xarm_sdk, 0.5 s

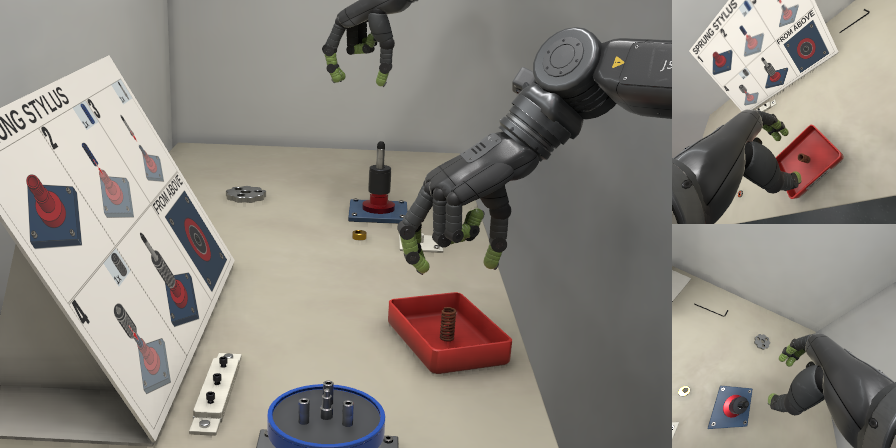R 539 -227 210, 0 0 -100, 87 -50 0, 53, tips 14 13 125, 24 80 125, 7 80 125, -10 40 66, -21 39 60. L 498 234 98, 0 0 -100, -100 0 0, 60, tips 15 -9 124, 24 -84 125, 6 -84 125, -10 -40 66, -21 -39 60. Base. Camera 729 1066 427, -12 -94 -33, -99 11 3
right.set_servo_cartesian([539.2, -227.2, 210.0, 179.9, -0.3, 60.0])
right.set_gripper_position(467)
right.move_thumb(14.5, 12.7, 124.8)
right.move_index(23.7, 80.3, 125.3)
right.move_middle(6.5, 80.5, 125.0)
right.move_ring(-9.6, 39.8, 66.1)
right.move_little(-21.0, 39.2, 59.6)
left.set_servo_cartesian([498.3, 233.8, 97.5, -179.9, 0.2, -90.2])
left.set_gripper_position(530)
left.move_thumb(15.0, -9.3, 124.3)
left.move_index(23.9, -84.2, 125.3)
left.move_middle(5.9, -84.0, 125.0)
left.move_ring(-9.7, -40.0, 65.8)
left.move_little(-21.4, -39.3, 59.8)
base.move(0.0, 0.0, 0.0)

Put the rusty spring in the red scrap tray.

right.move_thumb(14.0, 12.7, 124.3)
right.move_index(24.2, 80.5, 125.2)
right.move_middle(6.5, 80.8, 125.1)
right.move_ring(-9.6, 39.9, 66.2)
right.move_little(-20.7, 39.2, 59.6)
left.set_servo_cartesian([454.3, 232.6, 147.6, -180.0, 0.2, -90.2])
left.move_thumb(14.6, -9.5, 124.3)
left.move_index(23.8, -84.7, 125.2)
left.move_middle(5.9, -84.1, 125.0)
left.move_ring(-9.8, -39.9, 65.7)
left.move_little(-21.2, -39.3, 59.9)
